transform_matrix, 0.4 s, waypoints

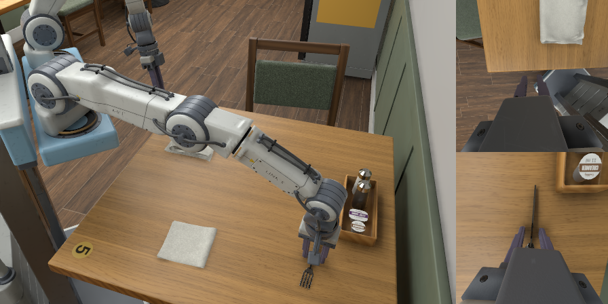R 706 -619 15, 16 13 -98, 63 -78 0, 30. L 589 133 106, 9 -22 -97, -66 -74 10, 20. Camera 269 -1019 778, 35 69 -63, 89 -45 0
right matrix: 0.762 0.629 0.157 0.706 0.615 -0.778 0.132 -0.619 0.205 -0.004 -0.979 0.015; gripper: 0.030
left matrix: 0.744 -0.662 0.090 0.589 -0.634 -0.742 -0.217 0.133 0.210 0.104 -0.972 0.106; gripper: 0.020

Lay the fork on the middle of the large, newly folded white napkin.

right matrix: 0.760 0.629 0.165 0.705 0.615 -0.778 0.128 -0.619 0.209 0.004 -0.978 0.015; gripper: 0.000
left matrix: 0.744 -0.662 0.090 0.589 -0.634 -0.743 -0.217 0.133 0.210 0.104 -0.972 0.106
